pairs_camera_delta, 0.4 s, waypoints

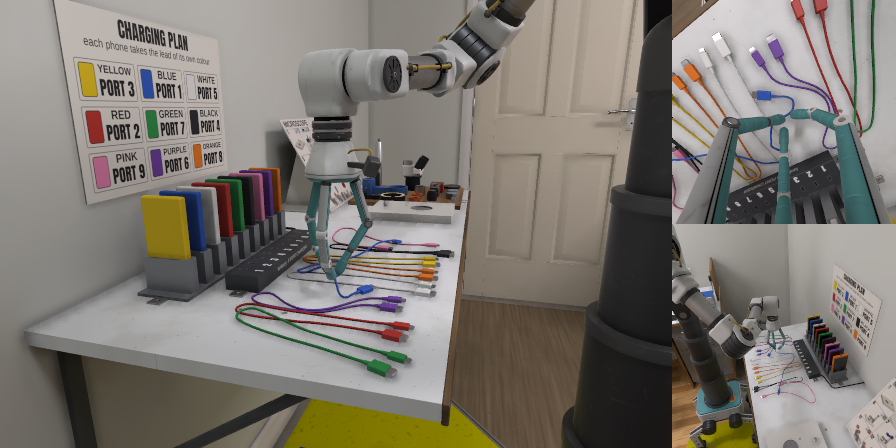R -1 71 704, 2 97 25, -98 7 -20, 14, tips 0 -4 199, 16 9 200, -16 9 199. Base. Camera 286, -2 -97 -25

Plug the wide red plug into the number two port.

position x=+13 y=+3 z=-1 rotation rx=+5.6 ry=-3.8 rz=-12.9 grip=-1 thumb thumb_x=+0 thumb_y=+0 thumb_z=+0 index index_x=+0 index_y=+0 index_z=+0 middle middle_x=+1 middle_y=+0 middle_z=+0 | base forward=+0 left=+0 turn_left=+0.0
